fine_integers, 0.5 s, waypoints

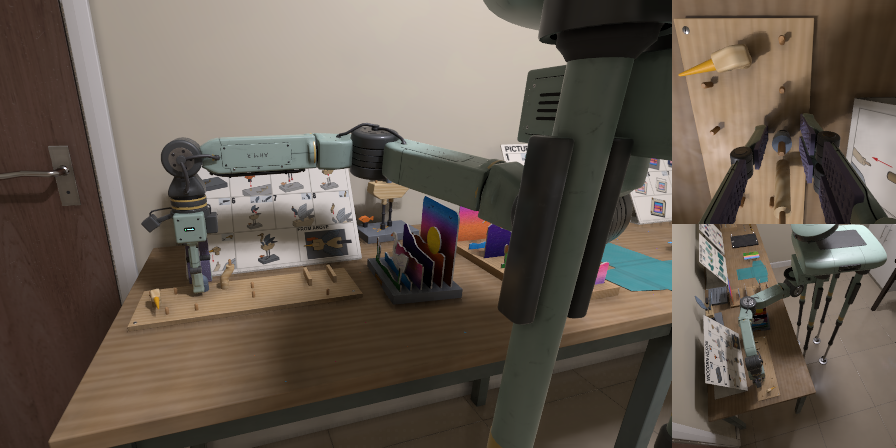R 534 541 37, 0 0 -100, 100 8 0, 34. Base. Camera -156 398 364, 93 -19 -31, -20 -98 1
53420,54084,3662,21343,23026,-45,3398,0,0,0

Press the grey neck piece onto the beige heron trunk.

53422,54078,3744,21347,23029,-39,668,0,-1,0
